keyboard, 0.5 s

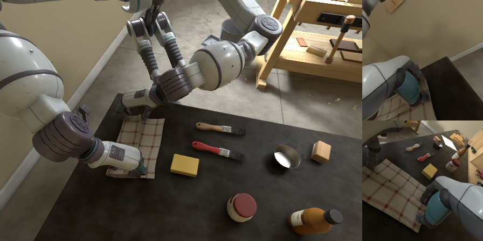R -165 587 212, -19 98 1, 98 19 -4, 40, tips 21 28 153, 29 88 154, 6 88 154. L -158 588 425, -18 98 0, 98 18 -5, 39, tips 22 -28 153, 30 -87 154, 6 -87 154. Camera 621, 3 82 57, 100 -3 0

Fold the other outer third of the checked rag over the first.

R> d43 r10 s4 k1 e1 l8 x2 thumb 0 1 0 index 1 -1 0 middle 0 -1 0 L> d48 r12 s3 e1 l8 x2 thumb 0 -1 0 index 0 2 1 middle 0 1 0
